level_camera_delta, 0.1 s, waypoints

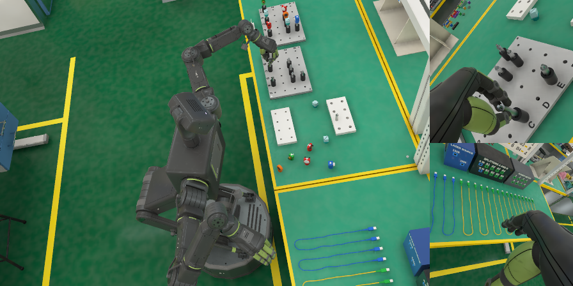R -129 1418 495, 0 100 0, 88 0 -48, 96, tips 15 -12 123, 21 106 124, 4 106 125, -13 107 122, -28 104 102. L -34 1654 1543, 0 100 0, -96 0 30, 4, tips 15 -36 124, 24 -56 125, 6 -56 125, -10 -42 58, -22 -41 52. Camera 1750, -16 83 54, 98 19 0

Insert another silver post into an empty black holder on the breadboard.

R501500499500500500500 L500503500500501500496t502494498i499505498m501502499r500500500l500500500
